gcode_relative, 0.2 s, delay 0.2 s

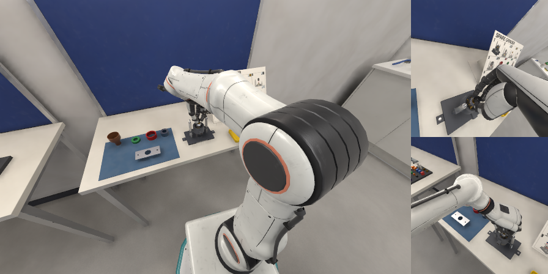R 599 32 131, 0 0 -100, 72 -69 0, 10, tips 16 50 175, 34 81 178, 4 80 177, -14 61 79, -31 59 72. Camera 20 137 592, 68 -17 -72, -25 -97 0

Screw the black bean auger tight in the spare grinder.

G91 G1 X-0.2 Y0.1 Z-0.4 A0.0 B0.0 C0.0 S27.3
M100 (thumb) 5.1 -3.4 0.7
M100 (index) -0.4 4.2 0.4
M100 (middle) 3.1 6.2 1.2
M100 (ring) 0.0 -1.4 6.5
M100 (little) 0.8 -2.3 5.4
